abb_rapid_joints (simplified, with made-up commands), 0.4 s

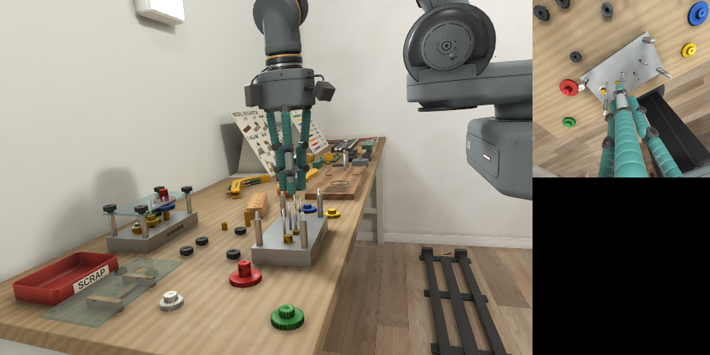R joints -25 32 11 135 -10 38 -30, 450 35 924, 1 0 -100, 21 -98 0, 23. Torso joints 742. Base. Camera 268 638 1062, 35 -92 -19, -94 -34 -8
MoveAbsJ [-24.6,32.0,11.4,135.2,-9.5,38.5,-29.7], v10, fine, tool0;
g_MoveTo 23.3;
Set_torso [742.4];
Set_base [0.0,0.0,0.0];

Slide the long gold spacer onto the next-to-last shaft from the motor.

MoveAbsJ [-13.7,30.4,16.1,125.2,-11.9,45.4,-40.5], v300, fine, tool0;
g_MoveTo 28.4;
Set_base [-0.1,0.0,0.0];
